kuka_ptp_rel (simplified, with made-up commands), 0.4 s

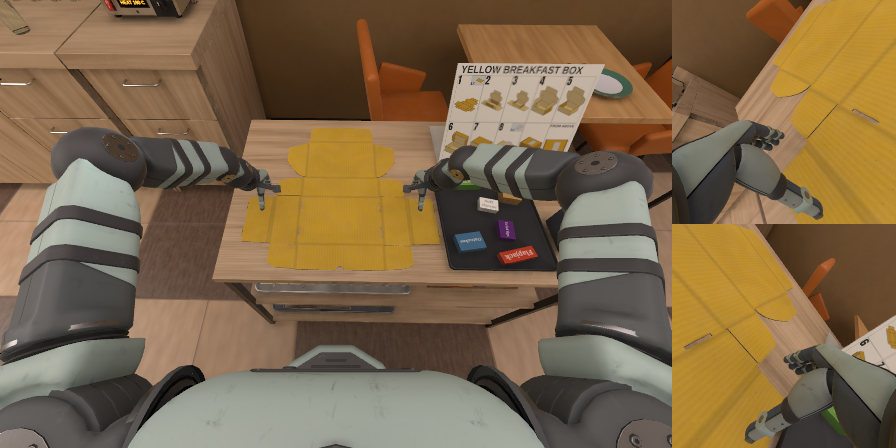R joints 94 30 46 73 30 9 -40, 607 -244 795, -12 0 -99, 99 -2 -12, 81, tips 13 -10 103, 18 89 104, 3 89 105, -11 90 102. L joints 99 19 29 73 20 4 -27, 611 212 792, -12 0 -99, -99 2 12, 81, tips 13 10 103, 18 -89 104, 3 -89 105, -11 -90 102. Torso joints 749. Base. Head 0 60. Camera 123 0 1466, 50 0 -87, 0 -100 0

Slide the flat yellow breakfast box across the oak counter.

R: PTP_REL {A1 -1.88, A2 -0.60, A3 -0.39, A4 -1.25, A5 -1.47, A6 0.41, A7 -0.11}
L: PTP_REL {A1 -2.29, A2 -0.99, A3 -0.01, A4 -2.44, A5 -0.72, A6 -0.10, A7 0.03}
